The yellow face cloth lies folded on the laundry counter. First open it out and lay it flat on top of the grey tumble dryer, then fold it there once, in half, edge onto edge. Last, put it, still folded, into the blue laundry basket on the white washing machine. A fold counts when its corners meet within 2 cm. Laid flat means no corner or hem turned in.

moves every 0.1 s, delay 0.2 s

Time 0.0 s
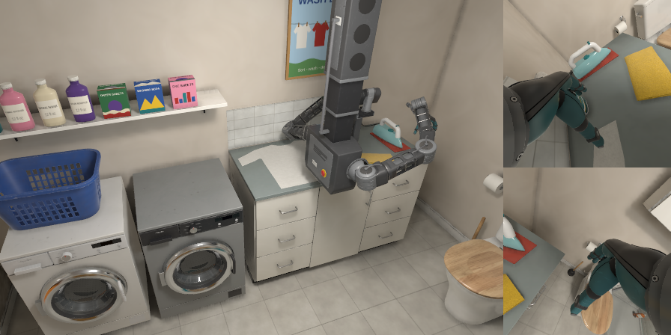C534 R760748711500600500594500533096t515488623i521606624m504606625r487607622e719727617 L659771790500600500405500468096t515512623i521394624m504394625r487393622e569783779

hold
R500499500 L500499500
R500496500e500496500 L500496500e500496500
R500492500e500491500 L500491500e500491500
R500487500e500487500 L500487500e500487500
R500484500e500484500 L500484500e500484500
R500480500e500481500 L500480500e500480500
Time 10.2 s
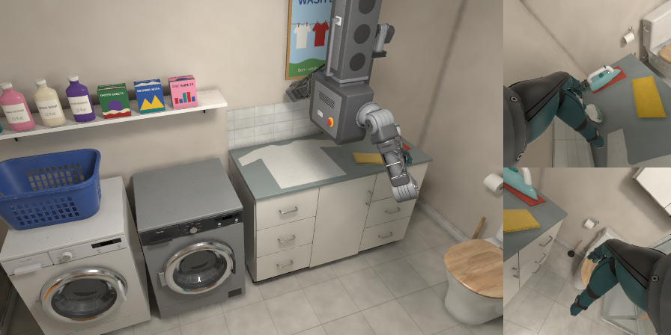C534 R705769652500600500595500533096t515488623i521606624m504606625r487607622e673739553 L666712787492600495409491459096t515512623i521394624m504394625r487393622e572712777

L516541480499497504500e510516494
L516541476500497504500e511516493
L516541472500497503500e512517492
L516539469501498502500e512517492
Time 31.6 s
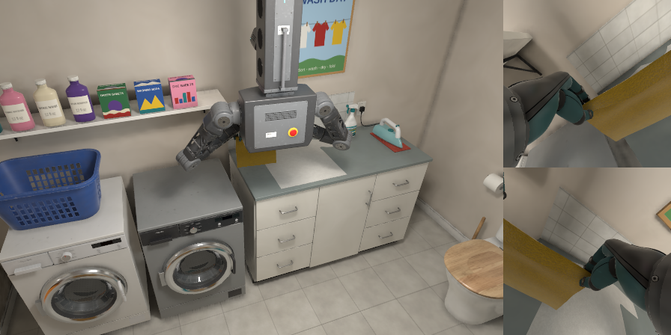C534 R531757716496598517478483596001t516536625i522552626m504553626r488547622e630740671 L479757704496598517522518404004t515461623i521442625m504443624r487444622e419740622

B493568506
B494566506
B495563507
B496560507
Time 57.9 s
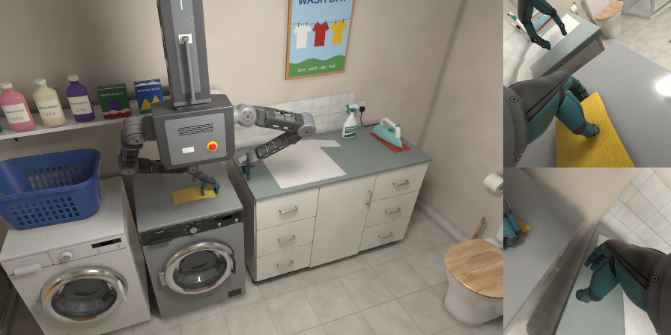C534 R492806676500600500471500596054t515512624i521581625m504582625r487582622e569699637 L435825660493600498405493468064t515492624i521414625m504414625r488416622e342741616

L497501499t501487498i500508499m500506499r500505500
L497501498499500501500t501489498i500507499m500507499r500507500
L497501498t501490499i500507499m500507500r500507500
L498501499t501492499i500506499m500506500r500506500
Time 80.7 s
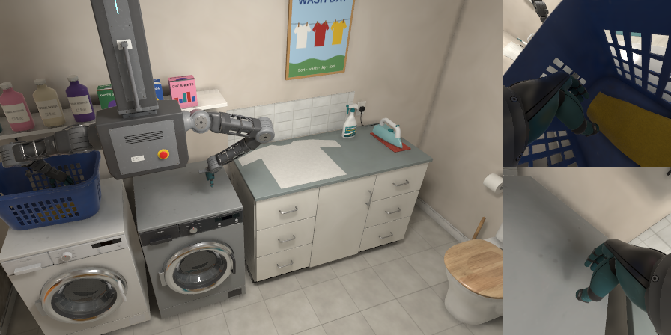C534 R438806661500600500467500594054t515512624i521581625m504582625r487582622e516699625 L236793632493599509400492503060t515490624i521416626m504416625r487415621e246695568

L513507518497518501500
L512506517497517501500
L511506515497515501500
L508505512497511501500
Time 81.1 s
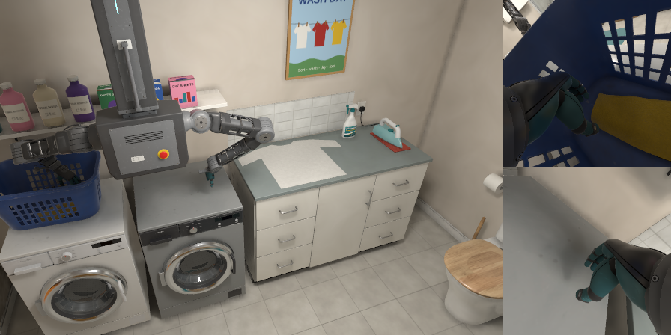C534 R438806661500600500467500594054t515512624i521581625m504582625r487582622e516699625 L241796640493600506405491529060t515490624i521416626m504416625r487415621e249700580

L505503508498507501500
L503502503
L501501501500501500500
hold
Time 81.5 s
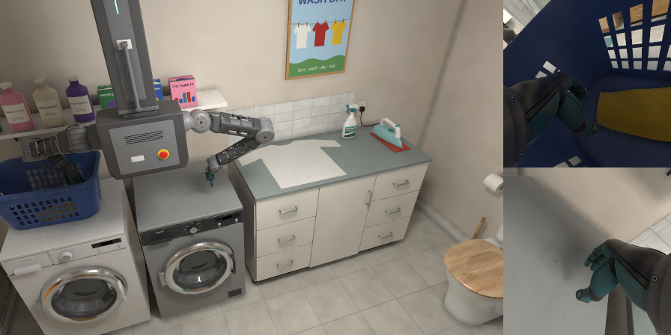C534 R438806661500600500467500594054t515512624i521581625m504582625r487582622e516699625 L244798644492600503410491542060t515490624i521416626m504416625r487415621e252702586

hold
L499504495501501502500
L497510489502502504500
L494517479504504507500
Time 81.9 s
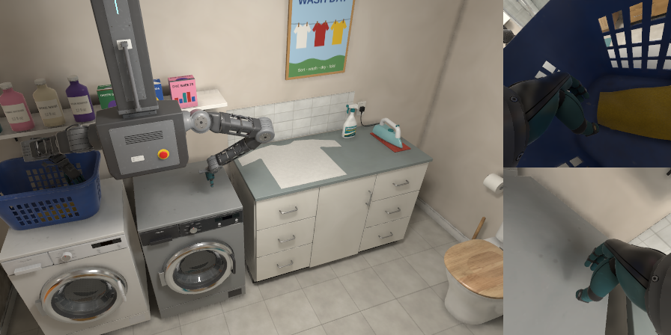C534 R438806661500600500467500594054t515512624i521581625m504582625r487582622e516699625 L244798644491600504410490543060t515490624i521416626m504416625r487415621e252702585

L492523474506505510500e491494477
L492528473505505509500
L495530479504504507500
L498529486503503504500
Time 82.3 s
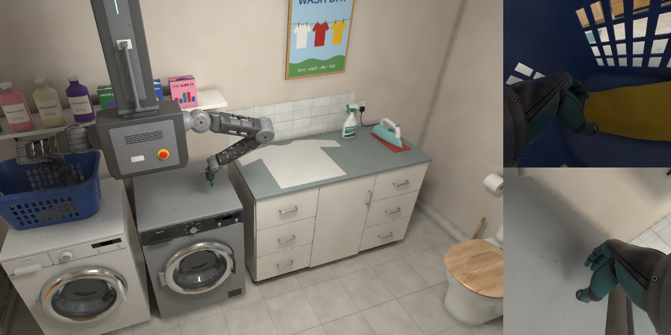C534 R438806661500600500467500594054t515512624i521581625m504582625r487582622e516699625 L240807634480597511415477547060t515490624i521416626m504416625r487415621e249701577

L500525492501501502500
L500518497
L501513499
L500508499
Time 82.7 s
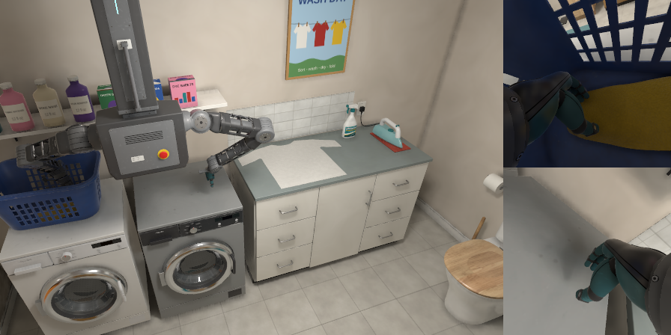C534 R438806661500600500467500594054t515512624i521581625m504582625r487582622e516699625 L240818630477596514417473549060t515490624i521416626m504416625r487415621e251705577

L500505500
L500502500
hold
hold
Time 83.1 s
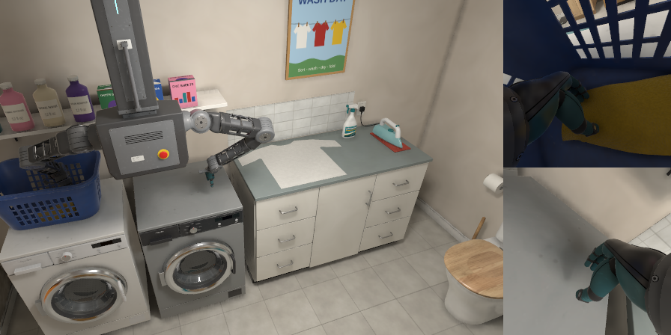C534 R438806661500600500467500594054t515512624i521581625m504582625r487582622e516699625 L240820630477596514417473549059t515490624i521416625m504416625r487415621e252707578

Lm500499501
L502501498501501501500
L503500495501503501500
L506500491500505500500
L507500489499506500500m500498501
L507501490500506500500m500497501
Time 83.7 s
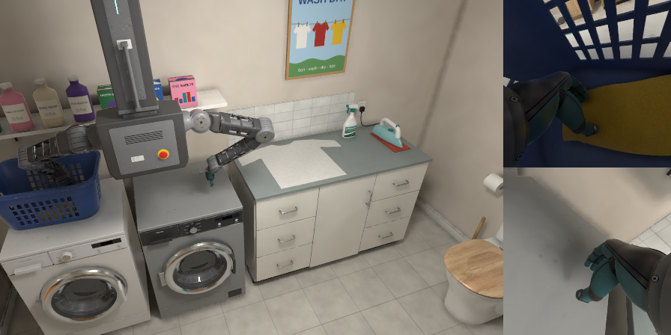C534 R438806661500600500467500594054t515512624i521581625m504582625r487582622e516699625 L241820629476596515419472551059t515491624i521416625m504417625r487415621e251706577

L505501493500505500500
L503501496
Lm501497500
Lm501496500
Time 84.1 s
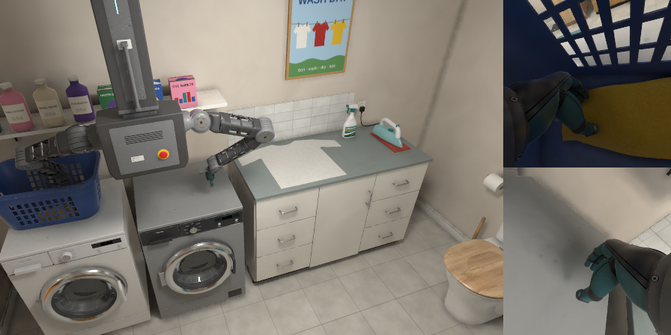C534 R438806661500600500467500594054t515512624i521581625m504582625r487582622e516699625 L243820626478596516423473557059t515491624i521416625m504417626r487415621e250705574

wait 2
Lm500497500
L499501499
L495501500
L490501500
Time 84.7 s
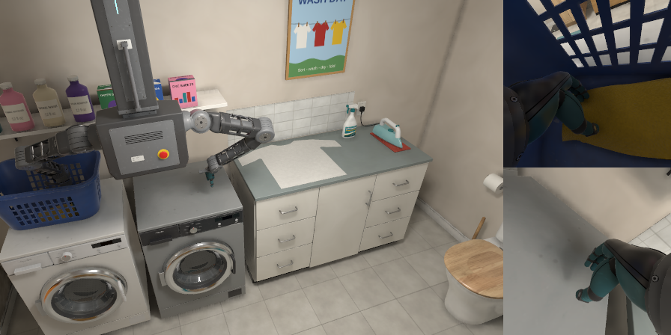C534 R438806661500600500467500594054t515512624i521581625m504582625r487582622e516699625 L243820626478596516423473557060t515491624i521416625m504416625r487415621e250705574

L484501500i500500499
L481501500r500501500
L480499501m500499501
L483495501500499501500i500501500
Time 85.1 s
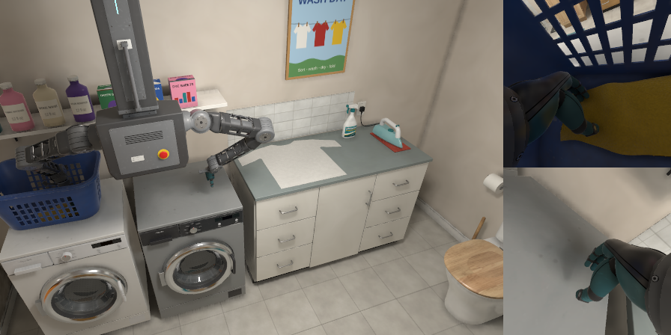C534 R438806661500600500467500594054t515512624i521581625m504582625r487582622e516699625 L239820625478596516423473557061t515491624i521415625m504415625r487415621e250706575

L488486500500497501500e495490498
L494480499500495500500i500500501m499500500
L498477500500493500500m500501500
L501481500500490499500t500501500i500499500r500498500
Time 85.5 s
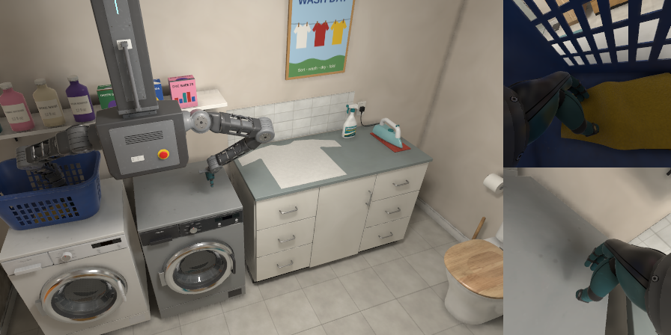C534 R438806661500600500467500594054t515512624i521581625m504582625r487582622e516699625 L233816625477596516421473555061t515491624i521416625m504414626r487416621e249702574

L504488501500486497500i500499500
L506494502500484496500t500503500i500498500m500499499r500497500
L507497502500482496500i500498500
L506497502500482496500t500503500i500497500m500497500r500497500
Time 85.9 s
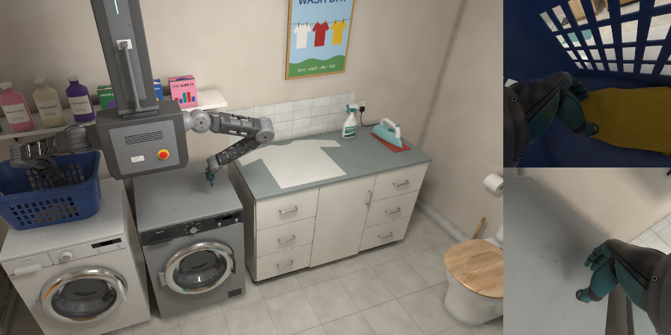C534 R438806661500600500467500594054t515512624i521581625m504582625r487582622e516699625 L234809625478597512412475541062t515491624i521415625m504415626r487414621e248700570

L506497502500482496500
L506497502500482496500t500503500i500497500m500497500r500497500
L506497502500482495500
L506497501500482495500t500503500i500497500m500497500r500497500
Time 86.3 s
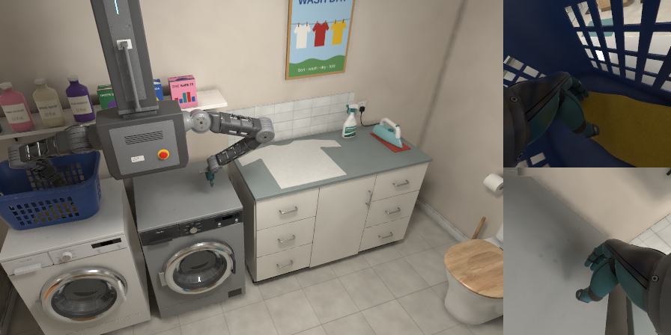C534 R438806661500600500467500594054t515512624i521581625m504582625r487582622e516699625 L237808626481598506403480517067t515494624i521412625m504412626r487411621e247700568

L506496502500482496500i500498500r500498500
L507497501500482496500t500503500i500497500m500497500r500497500e498495494
L506496502500482496500
L506496502500482496500t500503500i500497500m500497500r500498500
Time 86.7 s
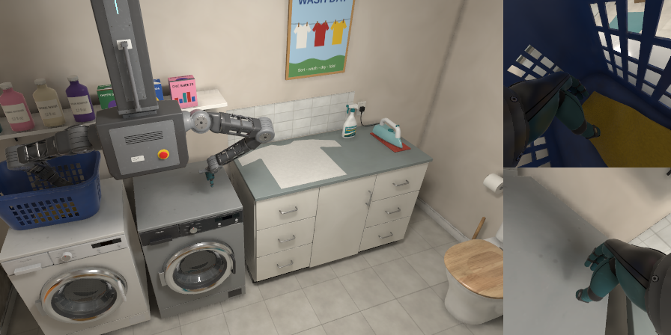C534 R438806661500600500467500594054t515512624i521581625m504582625r487582622e516699625 L239807627485599502401486494073t515497624i521409625m504409625r487408622e247699566

L507497501500482496500
L506497501500483496500t500502500i500498500m500498500r500498500
L504498501500486496500
L503499501500490497500
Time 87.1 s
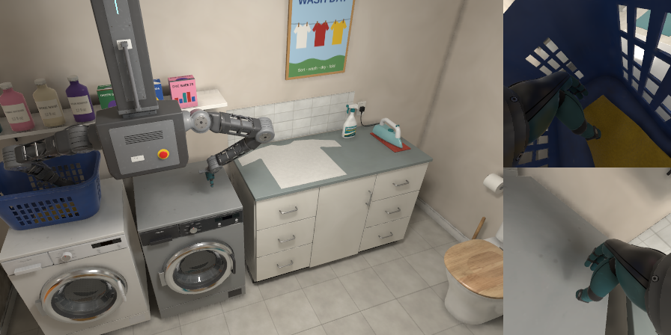C534 R438806661500600500467500594054t515512624i521581625m504582625r487582622e516699625 L242806627491600499406491468079t514500624i521406625m504406625r487406622e246697562

L502499501500494499500
hold
hold
hold
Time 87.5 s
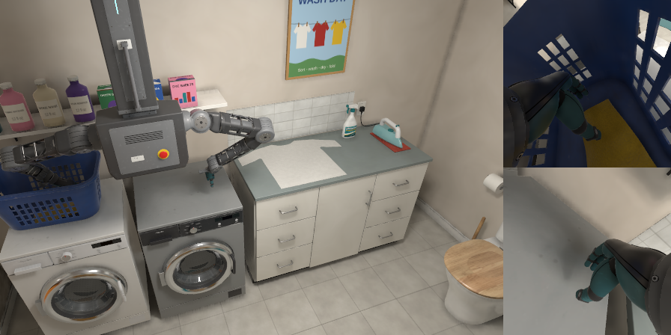C534 R438806661500600500467500594054t515512624i521581625m504582625r487582622e516699625 L243805628495600497411495454081t514501624i521405625m504405625r487405622e246696560

L501510499
L502521497500499500500
L504528496
L503530496500498500500
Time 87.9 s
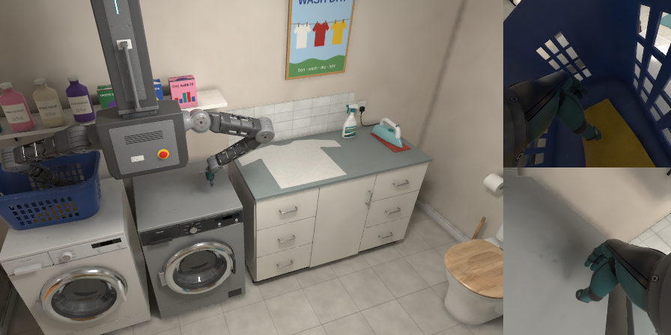C534 R438806661500600500467500594054t515512624i521581625m504582625r487582622e516699625 L244809627495600497412495453081t514501624i521405625m504405625r487405622e247699561

L503529497
L503525498500498500500t501499500i500501500r500501500
L501518499t501500500m500501500e504510509
L499512499t500499500m500501500r500503500
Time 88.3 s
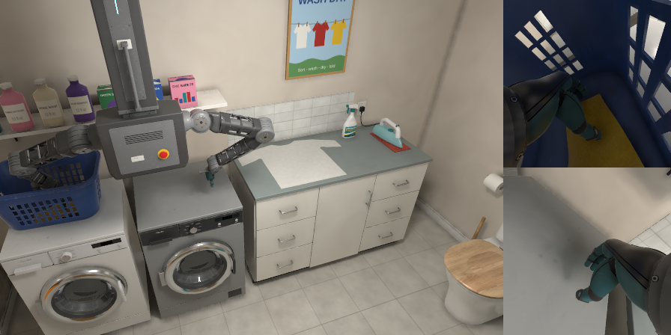C534 R438806661500600500467500594054t515512624i521581625m504582625r487582622e516699625 L245821626496600497413495451081t515501624i521405625m504405625r487405622e250706564

L498506499t500495500i500503500m500502500r500506500
L498503498i500505500m500505500r500505500
L497502498500501501500i500505500
L497502497t499494500i500505500m500505500r500504500
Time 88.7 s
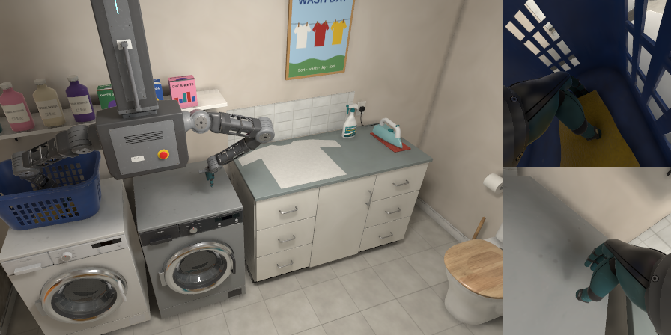C534 R438806661500600500467500594054t515512624i521581625m504582625r487582622e516699625 L245823626495600497413495450078t516499624i521408625m504406625r487409622e250708566

L497502497499500501500i500504500m500505500
L497502497i500502500m500501500r500505500
L497503498t500491500i500505500m500503500r500504500
L497503498t500486500i500508500m500505500r500504500
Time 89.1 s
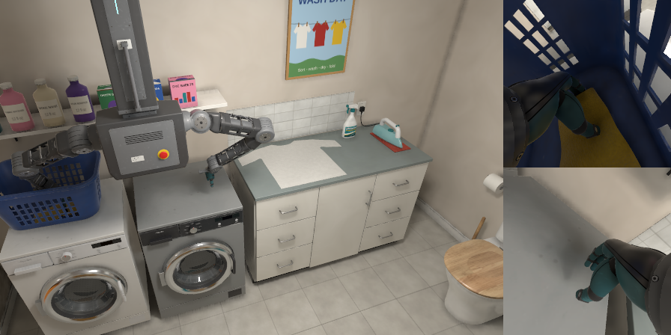C534 R438806661500600500467500594054t515512624i521581625m504582625r487582622e516699625 L243823625494600497413493451067t516494624i521413625m504411625r487414621e250707566

L497502497t500485499i500509500m500506500r500503500
L499502497499500501500t500486499i500509500m500507500r500504500
L500503498t500487498i500508499m500507499r500506500
L499503499t501488499i500508499m500507500r500507500
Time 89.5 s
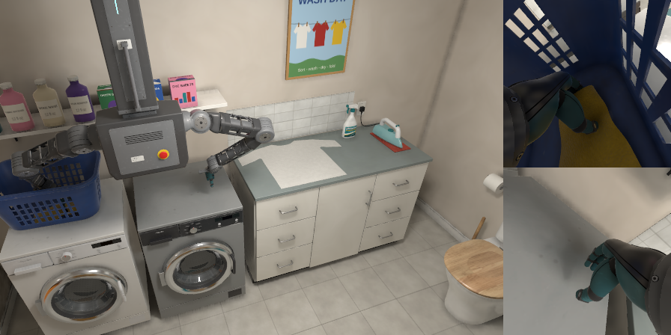C534 R438806661500600500467500594054t515512624i521581625m504582625r487582622e516699625 L242823624493600496413492451051t515484624i521421625m504416625r487418622e250707566

L499502498500501501500t501489499i500507499m500507500r500507500
L500502498t501491499i500505500m500505500r500506500
L500502498499500501500t500491499i500505500m500505500r500505500
L499502498t500492498i500505499m500505499r500505500
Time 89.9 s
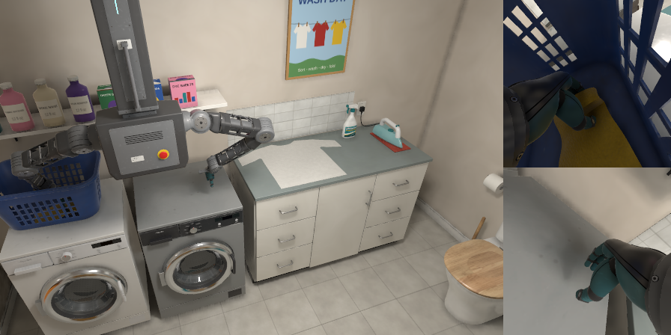C534 R438806661500600500467500594054t515512624i521581625m504582625r487582622e516699625 L241823624491600496413490451032t516474623i521430624m504424625r487426622e250707566

L499502498499500501500t501492498i500505499m500505499r500505500
L499502498t501493498i500505499m500504499r500505500
L499502498499500501500m500503500
L498502498498500502500t501494499
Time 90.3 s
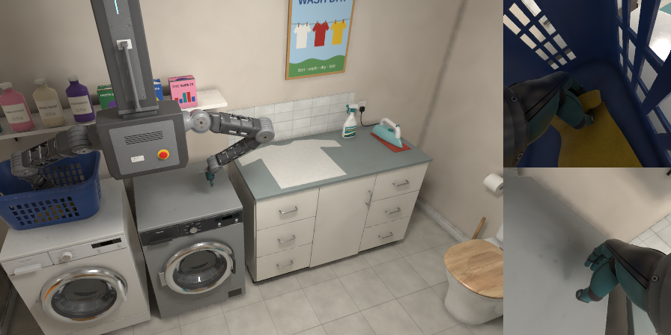C534 R438806661500600500467500594054t515512624i521581625m504582625r487582622e516699625 L240823623489599494414488451021t516468622i521434624m504431624r487432622e250706565

L498502497498500503500i500505499m500502500r500502500
L497502497498500503500t500494499m500502500r500502500
L497502497498500503500t500494499i500506499m500502500r500502500
L497502497498500503500m500502500r500503500
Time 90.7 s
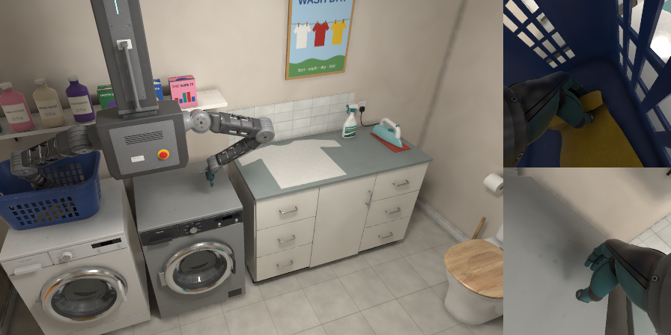C534 R438806661500600500467500594054t515512624i521581625m504582625r487582622e516699625 L239823623487599493414485451018t516467622i521435624m504432624r487434622e249706566

L497501497t500494499i499506499m500502500
L497501496499500501500m500502500r500503500
L497501497499500501500t500494498m500502500
L497501497t500494498i500506499m500502500r500503500
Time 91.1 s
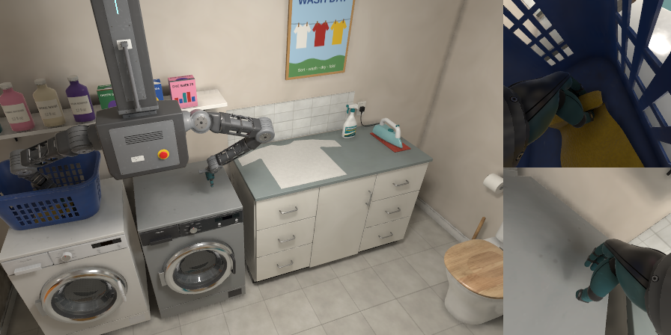C534 R438806661500600500467500594054t515512624i521581625m504582625r487582622e516699625 L237823622483598491415481451013t516464622i521437624m504435624r487436622e249705565

L498501498499500501500t500493498
Lr500503500
Li500506499m500502500
L499500498
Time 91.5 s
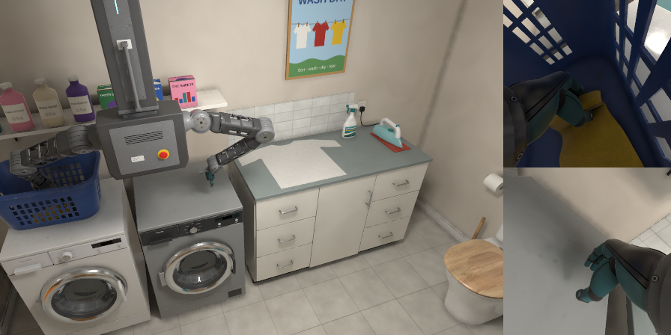C534 R438806661500600500467500594054t515512624i521581625m504582625r487582622e516699625 L237823621482598490415480452011t516463622i521438624m504437624r487438622e249705565

L499494498t500493498r501503500
L500486499i500506498m500502500
L500480500i500506498
L499477501t501493498r500502499
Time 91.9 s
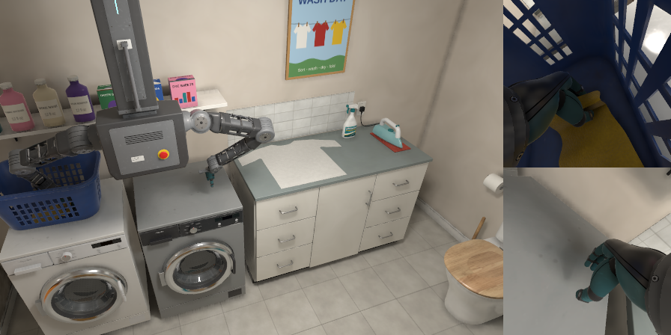C534 R438806661500600500467500594054t515512624i521581625m504582625r487582622e516699625 L237822621482598490415479452009t516463622i521439625m504438624r487439622e249704565

L499476500i500506498
L500476501t500492498r500502499
L500479500m500501500
L500482500i499507498
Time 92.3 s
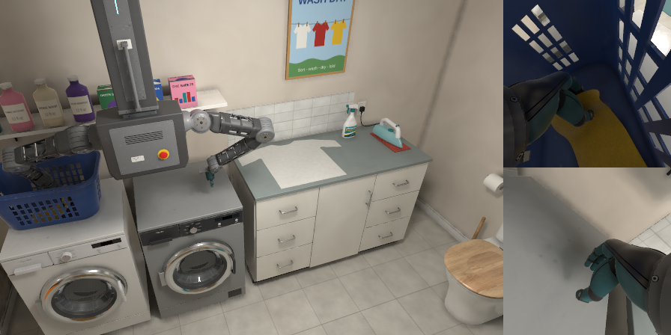C534 R438806661500600500467500594054t515512624i521581625m504582625r487582622e516699625 L236811621482598490415479452008t516462622i521440625m504439624r487441622e246696559

L500489500r500502500
Lm500502499
Lt501492497
Li500508498
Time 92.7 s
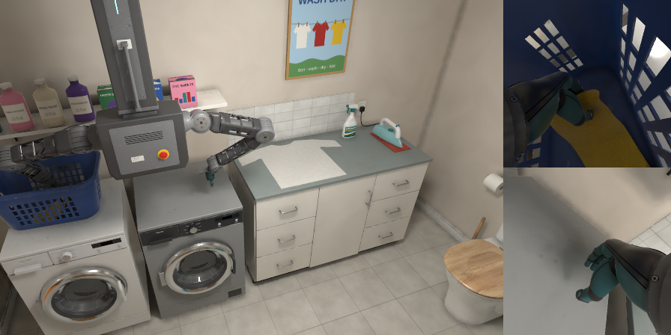C534 R438806661500600500467500594054t515512624i521581625m504582625r487582622e516699625 L237806621482598490415479452008t516462623i521439625m504439624r487441622e245693557

Lr500502499
L500500500
hold
hold
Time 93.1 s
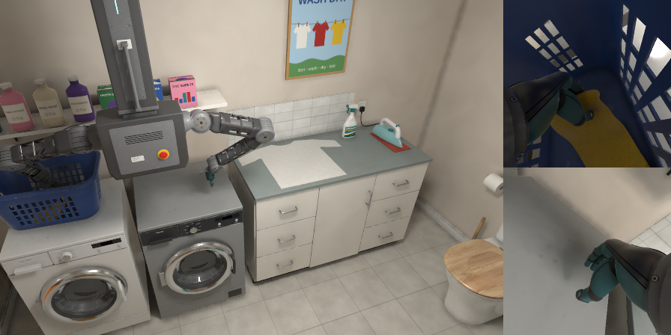C534 R438806661500600500467500594054t515512624i521581625m504582625r487582622e516699625 L237806621482598490415479452008t516463623i521440625m504440624r487442622e245694557

hold
L499499500
L496494500501500500500
L492486500503500499500
L485475500505500498500
L479467500507500497500
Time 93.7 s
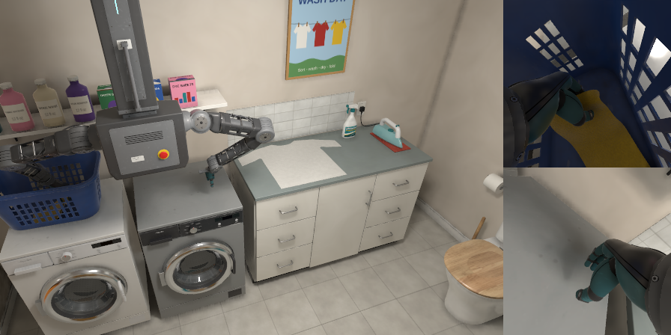C534 R438806661500600500467500594054t515512624i521581625m504582625r487582622e516699625 L236804621482598491415480451008t516463623i521440625m504440624r487442622e245692555

L474460499508499497500
L473458497507498497500
L471458494506497498500
L470460491504495499500
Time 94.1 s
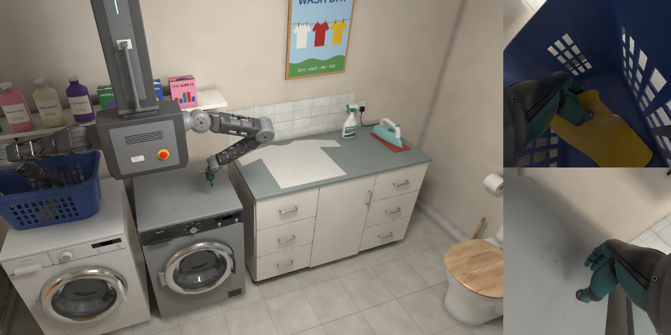C534 R438806661500600500467500594054t515512624i521581625m504582625r487582622e516699625 L227790621486599501415488449008t516462622i521440625m504440624r487442622e245685548

L468461486502493499500
L468463484500493500500
L469466484499493501500
L473470486499493501500
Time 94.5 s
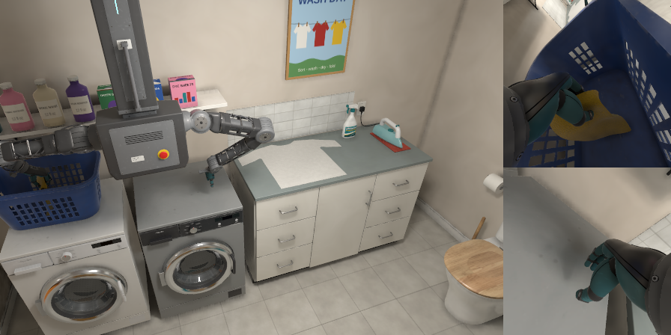C534 R438806661500600500467500594054t515512624i521581625m504582625r487582622e516699625 L216775617488599505418492443008t515462622i521440625m504440624r487442622e245680543

L479477489500494500500
L486484492500496500500
L494493496
L498498499t502491498
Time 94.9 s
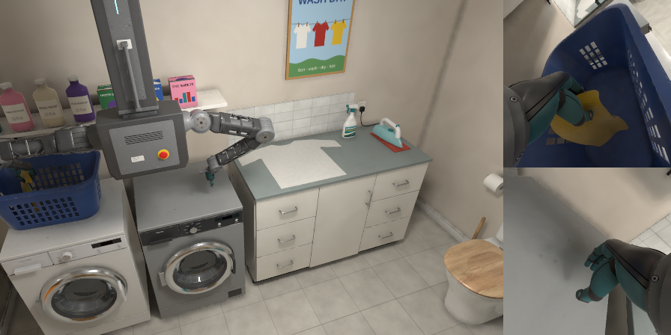C534 R438806661500600500467500594054t515512624i521581625m504582625r487582622e516699625 L204762611487599503424492435008t515463622i521440625m504440624r487442622e246676539

hold
Lm500502500
L500500500t502490497r500502500
Li499509497r500503500
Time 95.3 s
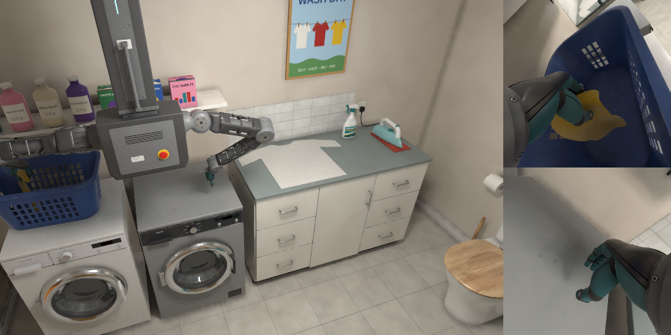C534 R438806661500600500467500594054t515512624i521581625m504582625r487582622e516699625 L203761610486599502425491435008t515462623i521440626m504440624r487442622e246676539

Lm500503499
hold
hold
hold
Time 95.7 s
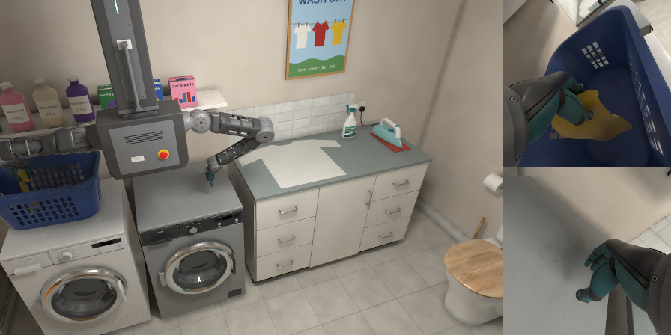C534 R438806661500600500467500594054t515512624i521581625m504582625r487582622e516699625 L203761610486599502425491435008t514462623i521440625m504440625r487442623e246676539

hold
hold
hold
hold
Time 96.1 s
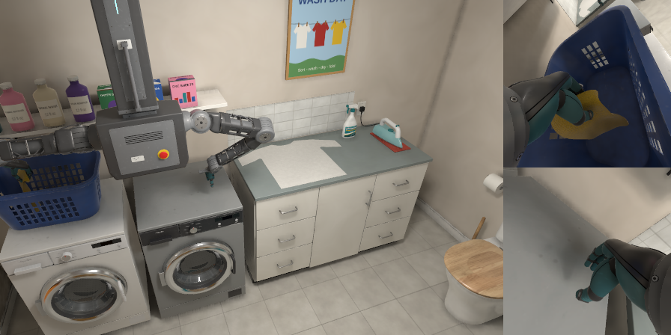C534 R438806661500600500467500594054t515512624i521581625m504582625r487582622e516699625 L203761610486599502425491435008t514462623i521440625m504440625r487443623e246676539

hold
hold
hold
hold
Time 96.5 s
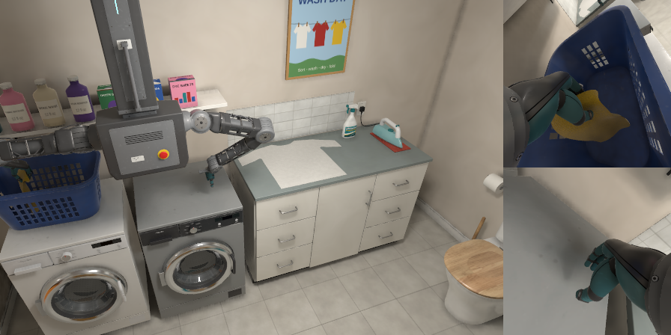C534 R438806661500600500467500594054t515512624i521581625m504582625r487582622e516699625 L203761610486599502425491435008t514462623i521440625m504440625r487443623e246676539

hold
hold
hold
hold
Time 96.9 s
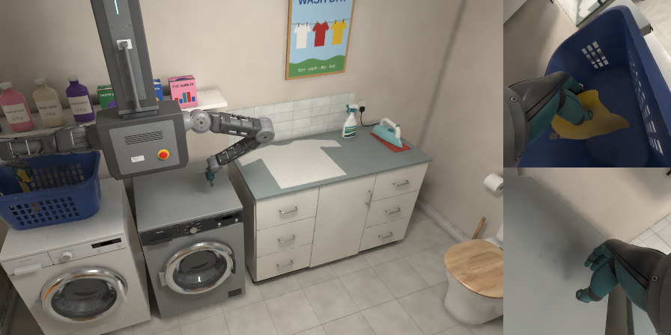C534 R438806661500600500467500594054t515512624i521581625m504582625r487582622e516699625 L203761610486599502425491435008t514462623i521440625m504440625r487443623e246676539

hold
hold
hold
hold
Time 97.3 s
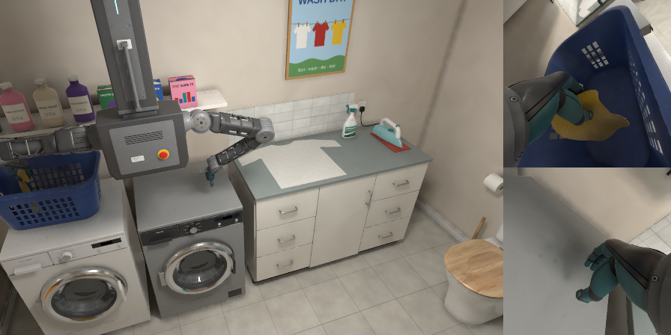C534 R438806661500600500467500594054t515512624i521581625m504582625r487582622e516699625 L203761610486599502425491435008t514462623i521440625m504440625r487443623e246676539

hold
hold
hold
hold
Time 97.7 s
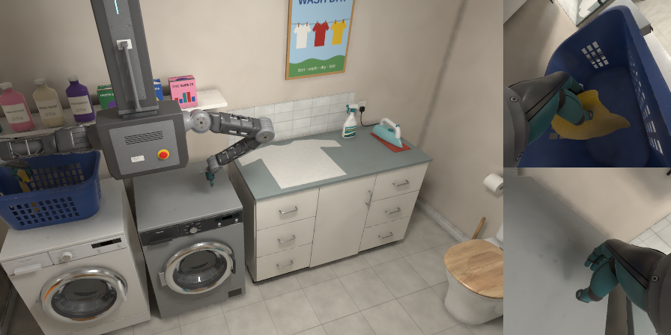C534 R438806661500600500467500594054t515512624i521581625m504582625r487582622e516699625 L203761610486599502425491435008t514462623i521440625m504440625r487443623e246676539

hold
hold
hold
hold
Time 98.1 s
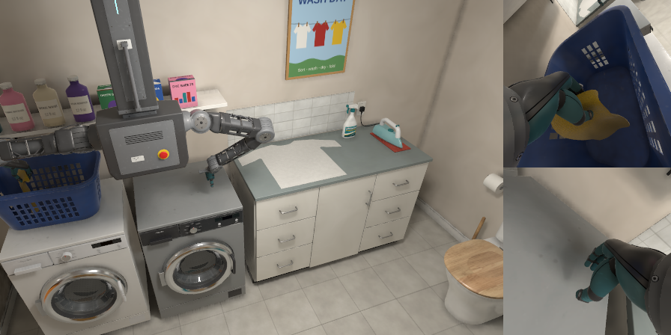C534 R438806661500600500467500594054t515512624i521581625m504582625r487582622e516699625 L203761610486599502425491435008t514462623i521440625m504440625r487443623e246676539

hold
hold
hold
hold
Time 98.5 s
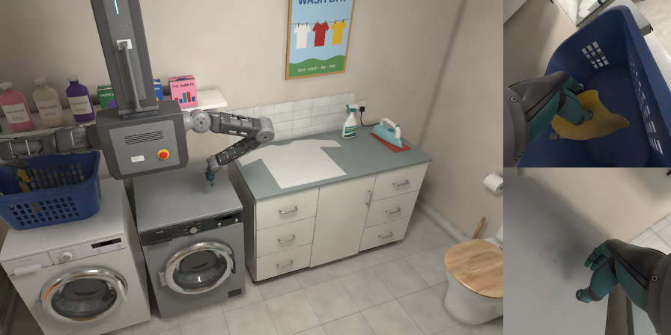C534 R438806661500600500467500594054t515512624i521581625m504582625r487582622e516699625 L203761610486599502425491435008t514462623i521440625m504440625r487443623e246676539

hold
hold
L499500500
L498500499500498500500
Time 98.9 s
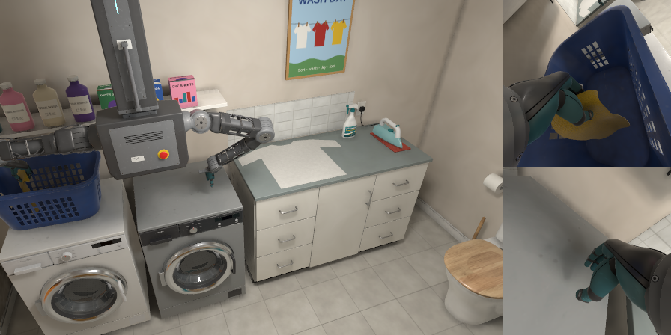C534 R438806661500600500467500594054t515512624i521581625m504582625r487582622e516699625 L203761610486599502425491435008t514462623i521440625m504440625r487443623e246676539

L496501499499495499500
L493502498498492499500
L490503498498491499500
L489503497498490499500
